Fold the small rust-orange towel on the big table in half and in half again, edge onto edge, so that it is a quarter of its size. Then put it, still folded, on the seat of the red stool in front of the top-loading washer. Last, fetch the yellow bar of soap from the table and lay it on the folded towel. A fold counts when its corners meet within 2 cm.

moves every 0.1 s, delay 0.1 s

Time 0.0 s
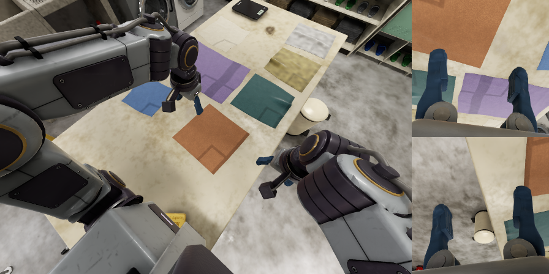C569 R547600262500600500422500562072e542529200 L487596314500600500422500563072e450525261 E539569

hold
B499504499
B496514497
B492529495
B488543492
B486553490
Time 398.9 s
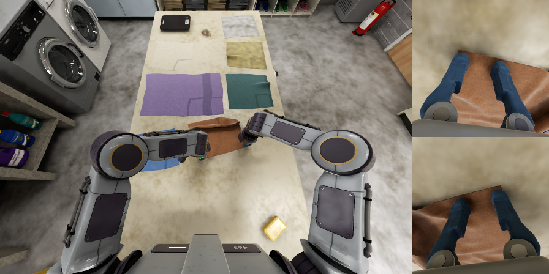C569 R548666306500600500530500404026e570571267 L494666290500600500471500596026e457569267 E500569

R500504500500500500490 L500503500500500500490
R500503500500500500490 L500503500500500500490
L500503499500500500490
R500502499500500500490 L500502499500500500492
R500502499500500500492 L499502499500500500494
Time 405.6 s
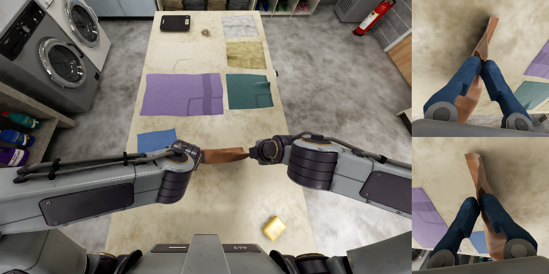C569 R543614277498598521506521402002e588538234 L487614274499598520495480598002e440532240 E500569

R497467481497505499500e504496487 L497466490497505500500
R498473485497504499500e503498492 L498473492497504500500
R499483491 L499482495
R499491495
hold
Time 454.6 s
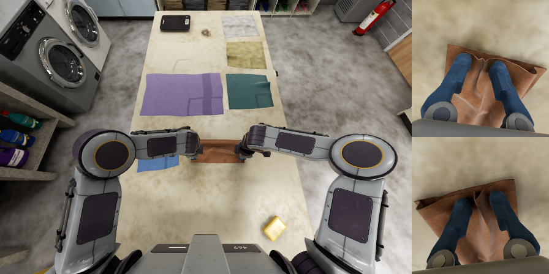C569 R542665290501600500499500400022e578571265 L486665290500600500501500600022e452565267 E500569

hold
hold
hold
hold
hold
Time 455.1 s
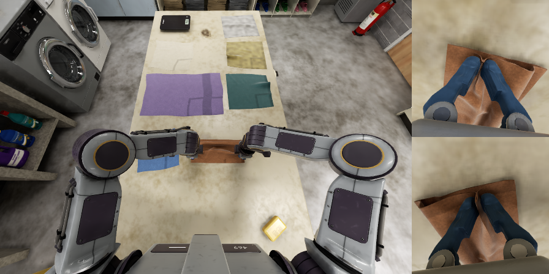C569 R542665290501600500499500400002e578571265 L486665290500600500501500600002e452565267 E500569

hold
hold
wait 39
R500499499495500500500 L500499499496500500500
R500498499490500501500 L500498499491500500500
R500498499484500501500 L500498499485500500500
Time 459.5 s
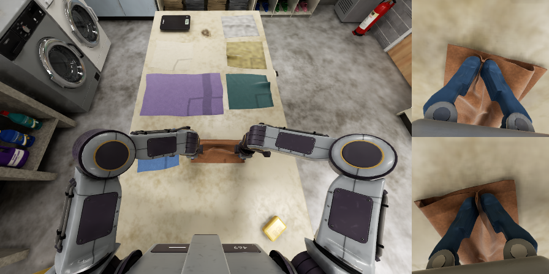C569 R542665290500600498499498400002e577571265 L486665290500600498501502600002e452566267 E500569

R500498499482500500500 L500497499482500500500
R500498495483500500500 L500498496483500500500
R500498492487500500500 L500498493487500500500
R500499490491500500500 L500499491491500500500
R500500490 L500500491
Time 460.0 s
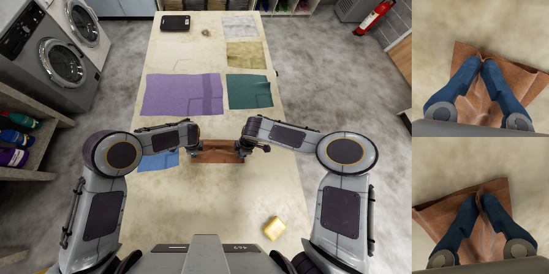C569 R542664288500597476499476403002e572573267 L486664288500597477501523597002e454569268 E500569

R500500491497500500500 L500500493497500500500
R500500493498500500500 L500500494498500500500
hold
R500500498
hold
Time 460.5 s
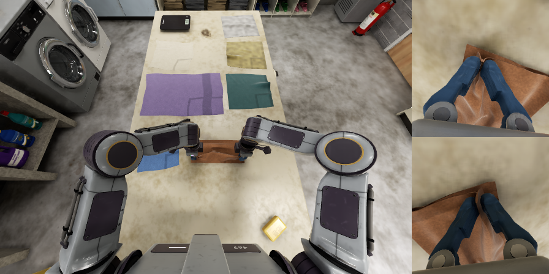C569 R542664285500596472499472404002e572573267 L486664286500596473501527596002e454569268 E500569

hold
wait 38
R500501500504500500500e509501498 L500501500504500500500
R500501500508500500500 L500502500507500500500
R500502500511500500500 L500502500510500500500
R500502500511499500514 L501502500510499500515
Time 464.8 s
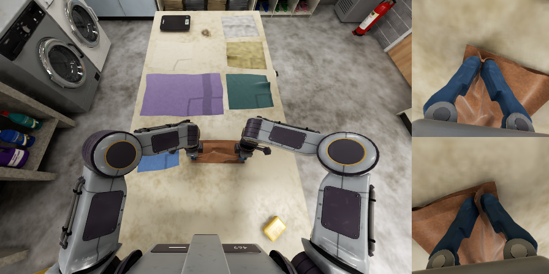C569 R542664285500598479499479402002e575573266 L486664286500598479501521598002e453568267 E500569

R500501500508500500512 L500501501508500500512
hold
L500500500
hold
hold
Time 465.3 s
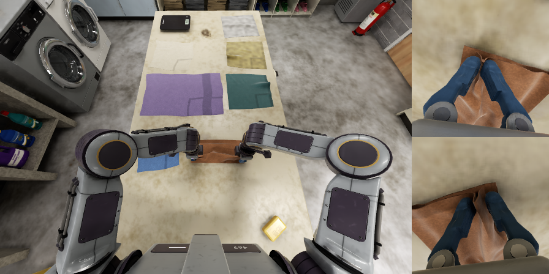C569 R542664285500599486499486401014e577572265 L486664286500599486501514599004e452567267 E500569

hold
hold
R500499500500499500507 L500499500500500500507
R500495502 L500495501
R500489504501500500516 L500489503501500500516
R500482507503500500500 L500482506503500500500
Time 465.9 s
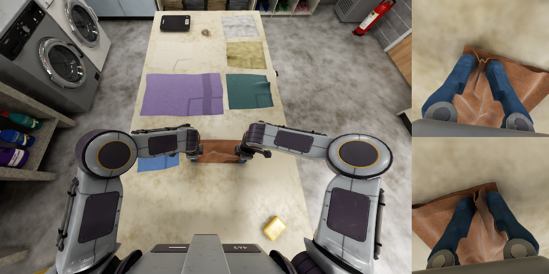C569 R542664285500599486500486401017e577571265 L486664286500599486501514599019e452566267 E500569

R500478510505500500519 L500477509505500500517
R500477511506500500500 L500476510506499500500e494485495
R500478511506500500500 L500478511506499500500
R500485508 L500485508
R500492504
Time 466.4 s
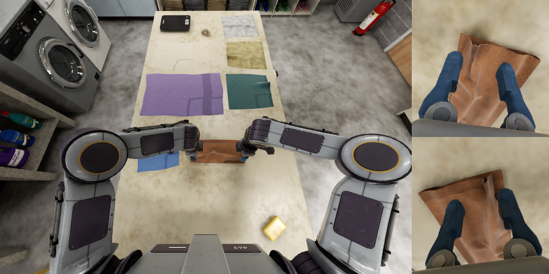C569 R542655289500600493500493400040e578566263 L486655290500600493500507600040e450560265 E500569

R500498501501500500500 L500498501501500500500
hold
R500500500
hold
R500496501500500502500 L494496501500500499500
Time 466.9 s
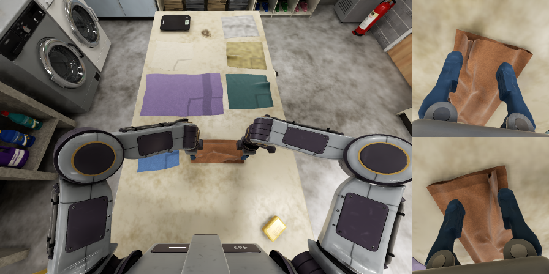C569 R542654290500600494500494400040e578565263 L486654290500600495500505600040e450560265 E500569

R499490503501500504500 L485490503501500496500
R497482506502500507500 L472482506502500493500
R496475509503500510500 L462476508502500490500
R495471510503501511500 L457471509502500489500
R495470511503501512500e520495487 L454470509502500488500
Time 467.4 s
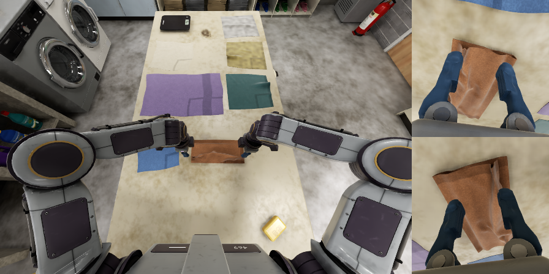C569 R541646293488599498500498400040e583562259 L473646293511599497501503600040e436554261 E500569

R496471510502501512500 L456471509502500488500
R496473509502500511500 L459473509502500489500
R497479507502500509500 L469479506502500491500
R498487505 L481488504
hold
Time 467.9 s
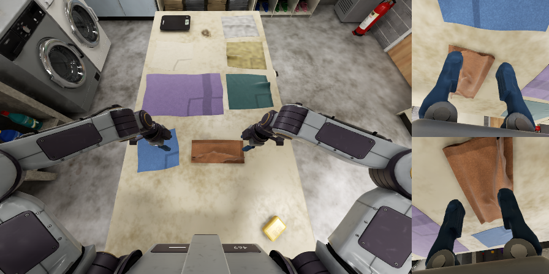C569 R540637296476597501500500400040e589561255 L460637296524597500501500600040e418550253 E500569

hold
hold
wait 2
B500497503
B499492510
B498486518
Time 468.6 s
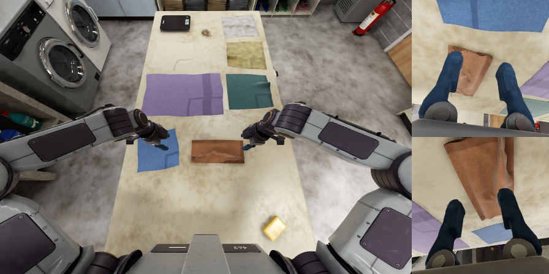C569 R540636296476597501500500400040e589561255 L459637296524597500501500600040e418550252 E500569

B497479525
R501500499 B496473531
B496467538
B496462545
B495457552
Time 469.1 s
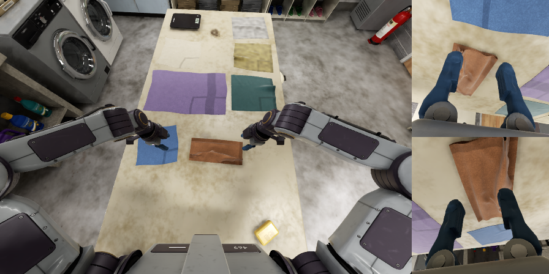C569 R540636296476597500500500400040e590561256 L459637296524597500501500600040e419550251 E500569

B495452557
B495447562
B495443568
B494440573
B494436576
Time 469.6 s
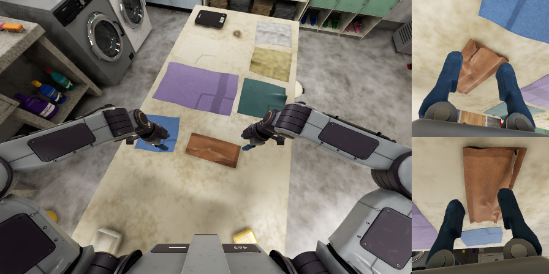C569 R540636296476597500500500400040e591561257 L460637296524597500501500600040e419550249 E500569

B494433579
B495430583
B495428585
B494427587
B494426588
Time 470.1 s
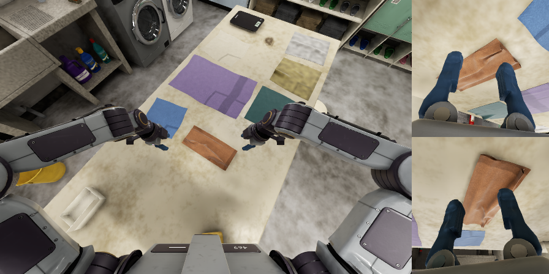C569 R540636296476597500500500400040e591561257 L459637296524597500501500600040e420550249 E500569

B494426589
B495426589
B495426588
B494427586
B494429584
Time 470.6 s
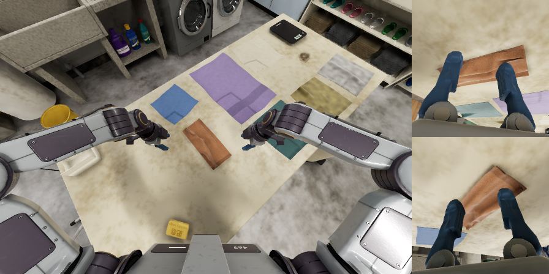C569 R540636296476597500500500400040e589561255 L460637296525597500501500600040e418550252 E500569

B494431582
B495434579
B495437575
B495440571
B494444567
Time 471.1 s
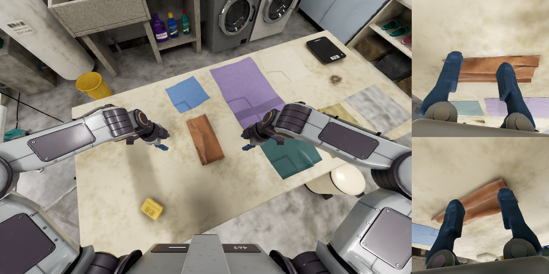C569 R540636296476597500500500400040e591561257 L460637296524597500501500600040e419550250 E500569

B494449561
B495454555
B496459549
B496464544
B496469537
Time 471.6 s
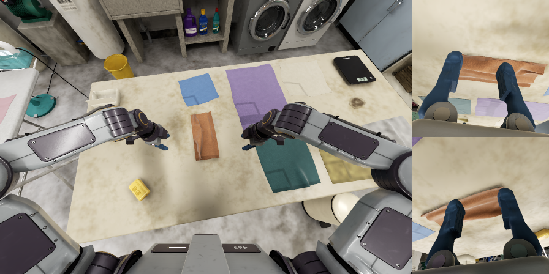C569 R540636296476597500500500400040e590561256 L460637296524597500501500600040e419550251 E500569

B496475530
B497481522
B498487515
B499493508
hold
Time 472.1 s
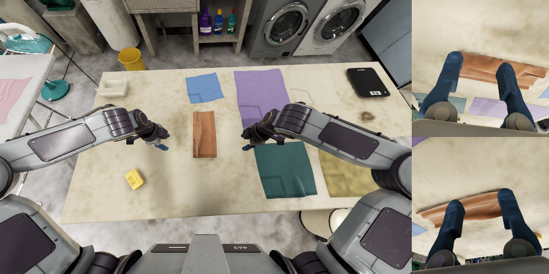C569 R540636296476597500500500400040e589561255 L460637296524597500501500600040e418550252 E500569

hold
hold
hold
R499501501 L502501501500500500497
R492504508 L509504508
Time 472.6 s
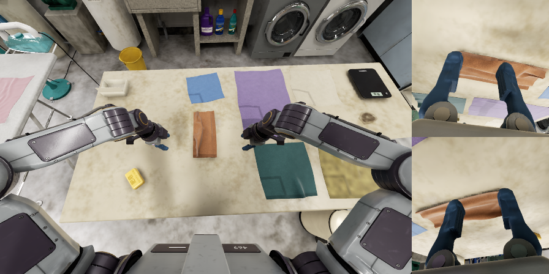C569 R540636296476597501500500400040e589561255 L460637296524597500501500600040e418550252 E500569

R483507516 L519507516
R473511526 L530511525
R466514532500499500500 L538514531500499500500
R462516536 L544516535
R460518538 L546518537
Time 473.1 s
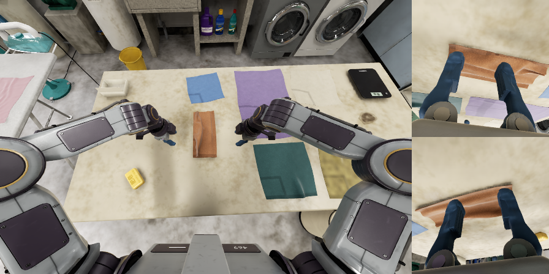C569 R530641306476597500500500400040e576564263 L471641306524597499500501600037e430556261 E500569

R460521537 L547521536
R461525534501499500500 L544525533501499500500
R466530527 L538530526
R471534520 L531534519
R479534512 L522534512
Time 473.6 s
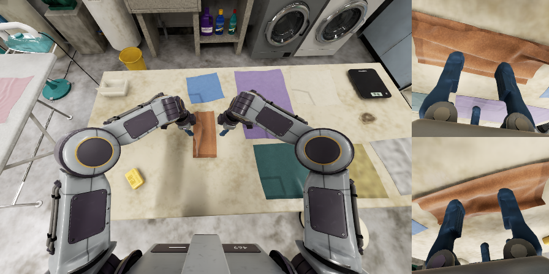C569 R515651318476597499501499400040e554575270 L488651318524597499499501600037e449570268 E500569

R486531507 L515531507
R492521503 L509521503
L504512501
hold
hold
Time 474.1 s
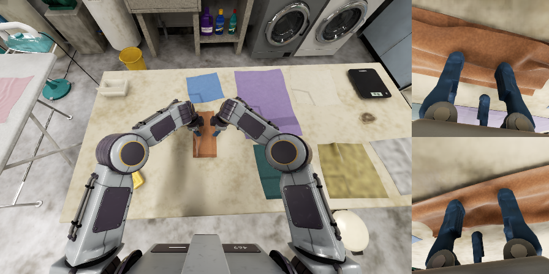C569 R511660320476597500501500400040e549581270 L492660320524597500499500600037e454578270 E500569

hold
hold
R496500502500497500500 L496500500500496500500
R493500503499494500500 L493499499500494499500
R492501503500494500500 L493499499500494499500
R495501501
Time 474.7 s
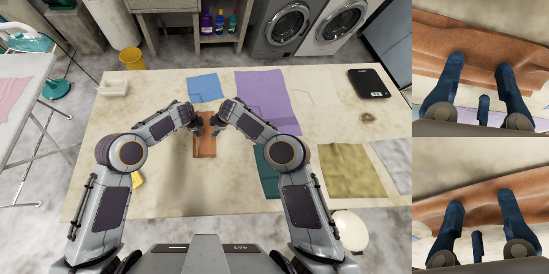C569 R510660321476597498506500400040e546583270 L490660320525597502494500600037e451576270 E500569

hold
L500500500
hold
hold
hold
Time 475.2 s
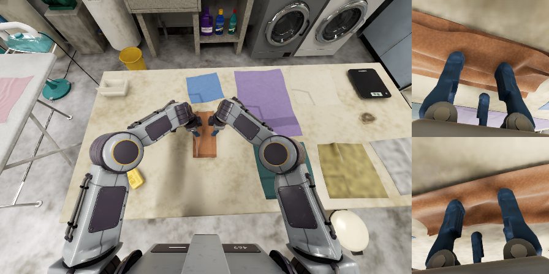C569 R509660321476597499507500400040e546583270 L490660320525597502493500600037e451576270 E500569

L500501500
R500501500 L500502500
R500503499499501500500 L500504500500501501500
R500505499499502500500 L500505500500502501500
R500505499500503500500 L500506500
R500505499 L500506500500502500500
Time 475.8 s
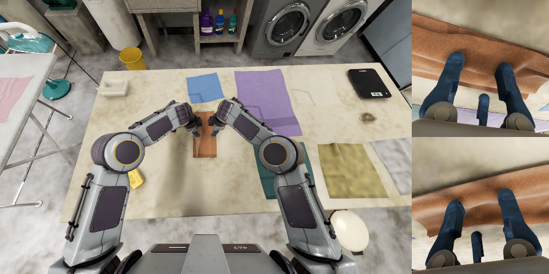C569 R509661321476597498506499400040e546584270 L490661320524597502494500600037e452577270 E500569

R500505499500502500500 L500505500500502500500
R500505499500502500500 L500505500500503500500
R500505499500502501500 L500505500
R500505499 L500506500
R500506499 L500506500
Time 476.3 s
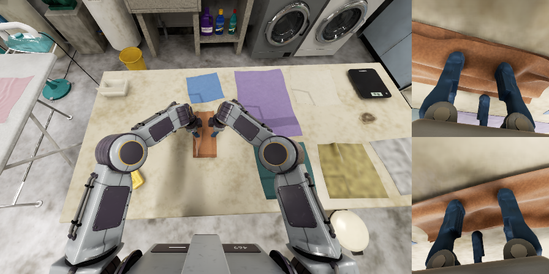C569 R509663320476597499503500400040e547584270 L490663320524597501497500600037e452579270 E500569

R500506499 L500506500
R500506500 L500506500
R500506500500500500497 L500506500
R500506500 L500506500
R500506500 L500506500
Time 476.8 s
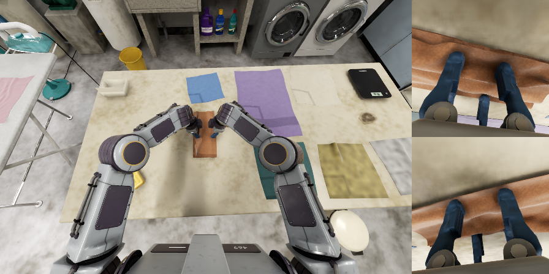C569 R509665320475597499502500400038e547586270 L490665320524597501498500600037e453581270 E500569

R500500500 L500500500
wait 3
R500500499
hold
hold
R499502500 L500503500
R499504500 L500504500
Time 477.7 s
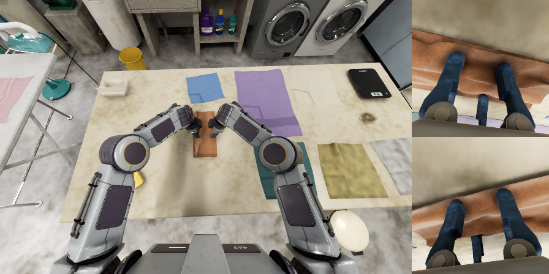C569 R509665320475597499502500400037e547586270 L490665320524597501498500600037e453581270 E500569

R499505500 L500505499
R499505499500500500490 L500504499500501500490
R499505499500500500490 L500504499499501500490
R500504499500500499490 L500503499499500500490
L500503499500500500490
R500503497499500500490 L500503498500500500490
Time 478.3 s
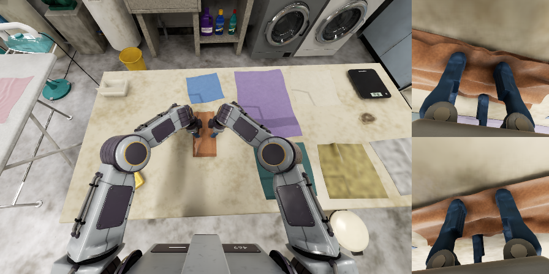C569 R509666321475597500502500400029e546586270 L490665320524597500498500600027e453581270 E500569

R500503497499500500490 L500503498500500500490
R500503498500500500490 L500503498500500500490
R500504498500500500490 L500503498500500500492
R500503498500500500491 L501503498500500500494
R500503498500500500493
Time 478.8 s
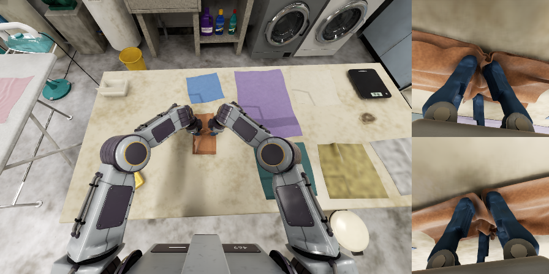C569 R509666320475597499502500400010e546586270 L490666320524597501498500600005e453581270 E500569

R500503499500500500495
L501503499
R500503499
hold
hold
R500504499 L500504499
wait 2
R500503499 L500503499
hold
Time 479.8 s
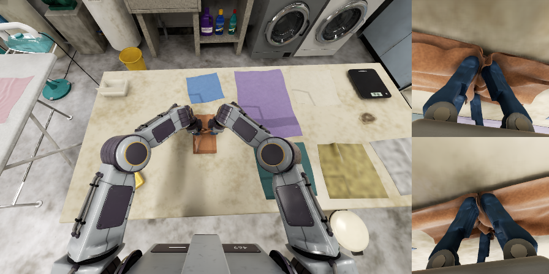C569 R509666320475597499502500400003e546587270 L490666320524597500498500600005e453581270 E500569

hold
hold
hold
hold
R500504499
hold
hold
R500503499
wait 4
R500504499
hold
hold
R500503499
hold
hold
R500504499
hold
hold
R500503499
hold
hold
R500504499
hold
hold
R500503499 L501504499
hold
L500503499
hold
hold
R500493500 L500493501
R500482502 L500481503
R500467506 L501467506
R500456510501500500500 L500456510501500500500
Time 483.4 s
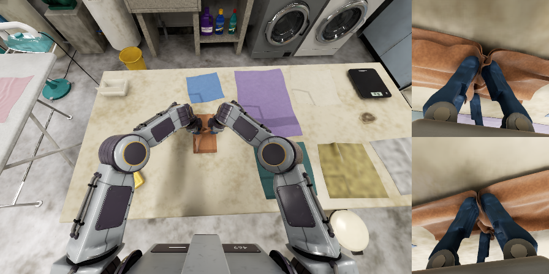C569 R509661321475597499502500400003e546583270 L490661321524597501498500600005e453578270 E500569

R500451515504500500500 L500451514503500500500
R500450518506500500500 L499449518506500500500
R499452521508500500500 L500452521508500500500
R499455522509500500500 L500455522509500500500
R499461520509500500500 L500462520509500500500
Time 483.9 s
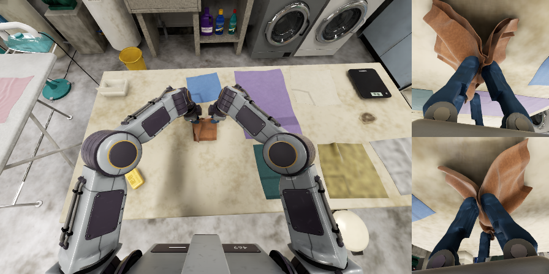C569 R509641328476597508502508400003e545573268 L490641328524597508498492600005e453568267 E500569

R500470515508500500500 L500470515509500500500
R501487501510500500500 L499486502510500500500
R501503487513500500500e539484499 L500502487513500500500
R501515472517500500500e554486499 L500515473517500500500e470476492
R500520464520500500500 L501522464520500501500e470480492
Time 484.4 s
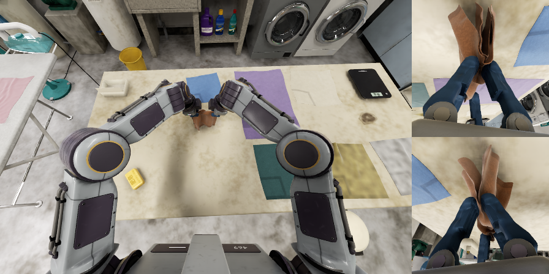C569 R509637328476594523502524403003e553567267 L490636328524594524498476597005e449560265 E500569

R500524462521500501500 L501526461521500501500e477487494
R499528462521499501500 L501530461520501501500
R500531462520499501500 L501532462519501500500
R500533463519499501500 L501533463518501500500
R501533464517500501500 L501533464518500500500
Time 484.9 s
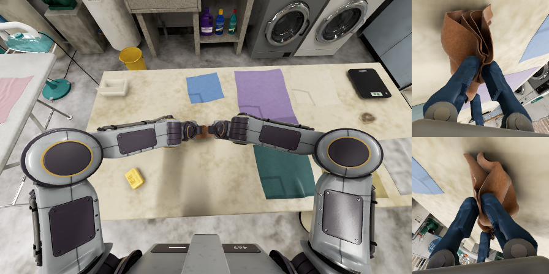C569 R509648313475584549502551414003e567568267 L490648312523584549498449586005e443557264 E500569

R501533465516500501500 L501533466517500500500
R501530468514500501500 L501530469515500500500
R500527472513500500500 L500527472513500500500
R500522477511500500500e491523506 L501521477510500500500
R500517482508500500500 L501517482508500500500
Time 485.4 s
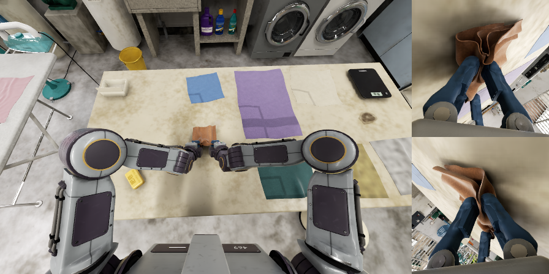C569 R509660300475572565501567426003e565576269 L490660300523572566498433574004e450565267 E500569

R500511489505500500500 L501511489
hold
hold
hold
hold
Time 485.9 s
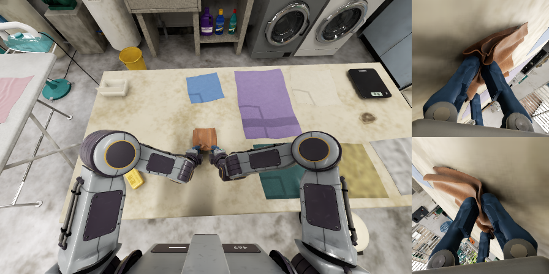C569 R509663297475569568501570429003e563579270 L491663297523569568498430571004e453569268 E500569

L500500500501500500495
hold
R500500500
hold
hold
hold
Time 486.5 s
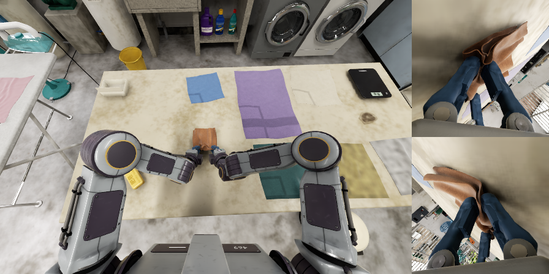C569 R509663297475569568501570429003e563579270 L491663297523569569498429571003e453569268 E500569

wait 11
R500499495502500500500 L500499495502500501500
R500497490504500500500 L500498491504500501500
R500497484505500501500 L500498485505500501500
R500498481505500501500 L500499481505500500500e508512502
R500500480 L501500480
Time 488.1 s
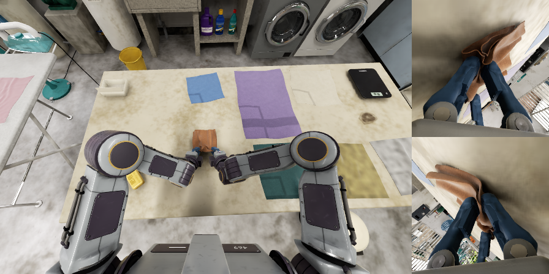C569 R509662294474566570501573432003e562580270 L490662294523566571499427568003e456571268 E500569

R500501482 L501501482502500500500
R500502485 L501501485
R500502488 L501501489
L500501493
hold
